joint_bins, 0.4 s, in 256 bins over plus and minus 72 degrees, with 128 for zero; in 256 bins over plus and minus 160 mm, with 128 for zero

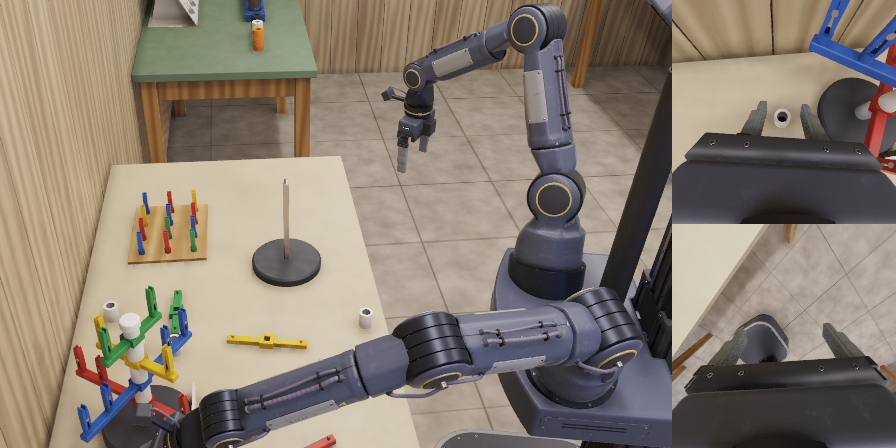R joints 18 14 -24 99 -11 55 -9, 350 -487 154, 0 0 -100, -45 -89 0, 110. L joints 23 66 7 40 -7 25 -27, 790 420 71, 72 0 -70, 0 -100 0, 48. Torso joints 505. Base. Camera 442 1088 1071, 5 -81 -59, -100 -8 3

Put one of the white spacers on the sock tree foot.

128 128 128 128 128 128 128 255 130 137 130 120 128 126 124 112 128 128 128 128
